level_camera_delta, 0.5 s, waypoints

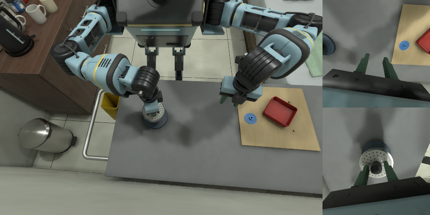R -64 604 252, 0 100 0, -20 0 98, 42. L 227 535 245, 0 100 0, 97 0 -26, 40. Base. Camera 709, -4 92 39, 100 5 0

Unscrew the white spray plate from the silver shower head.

R500500500500622500500 L500500500
